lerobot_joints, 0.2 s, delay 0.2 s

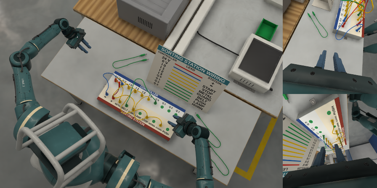R joints 81 83 -94 110 121 -56 -64, 405 -284 221, 14 63 -76, -98 21 0, 30. L joints 82 51 -101 55 132 -74 84, 547 340 164, 1 -58 -82, -100 -2 0, 24. Torso joints 475. Base. Camera 110 -253 1511, 25 13 -96, 49 -87 1
{"right_j1.pos": 81.1, "right_j2.pos": 82.9, "right_j3.pos": -93.6, "right_j4.pos": 110.2, "right_j5.pos": 120.9, "right_j6.pos": -56.1, "right_j7.pos": -64.5, "right_grip.pos": 27, "left_j1.pos": 82.1, "left_j2.pos": 51.4, "left_j3.pos": -100.6, "left_j4.pos": 55.4, "left_j5.pos": 132.2, "left_j6.pos": -73.7, "left_j7.pos": 84.4, "left_grip.pos": 22, "t1.pos": 475.4, "forward.pos": 0.0, "left.pos": 0.0, "turn_left.pos": 0.0}

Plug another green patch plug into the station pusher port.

{"right_j1.pos": 81.0, "right_j2.pos": 82.9, "right_j3.pos": -93.7, "right_j4.pos": 109.9, "right_j5.pos": 121.2, "right_j6.pos": -56.1, "right_j7.pos": -64.9, "right_grip.pos": 27, "left_j1.pos": 82.2, "left_j2.pos": 51.5, "left_j3.pos": -100.7, "left_j4.pos": 56.0, "left_j5.pos": 132.0, "left_j6.pos": -73.2, "left_j7.pos": 85.2, "left_grip.pos": 22, "t1.pos": 475.4, "forward.pos": 2.1, "left.pos": -6.9, "turn_left.pos": 0.0}
